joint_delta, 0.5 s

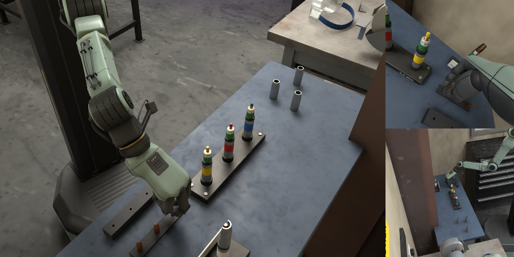R joints 18 16 73 23 -59 -40, 658 -100 54, 0 0 -100, 96 27 0, 3, tips 20 44 148, 31 65 150, 8 67 150, -13 49 71. Torso joints 844. Base. Camera 1077 -351 767, -57 43 -70, 60 80 0

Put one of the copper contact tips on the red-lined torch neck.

R505526600561306382498t499508498i499497499m499494498r500501498 B500500500
